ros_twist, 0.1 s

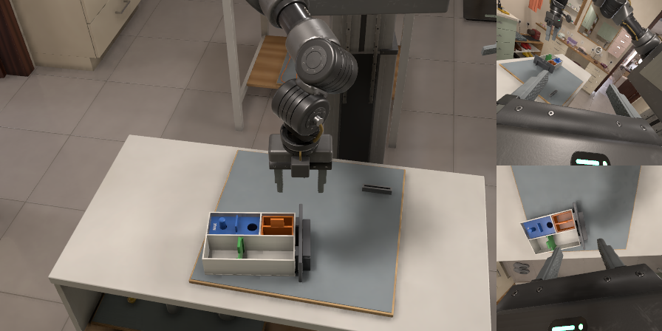R 658 -176 1081, -11 0 -99, 1 100 0, 66. L 391 235 1145, 19 -98 -7, -94 -20 27, 110. Camera 1471 -172 1918, -72 -9 -69, -6 100 -6

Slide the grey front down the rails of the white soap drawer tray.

finished: true
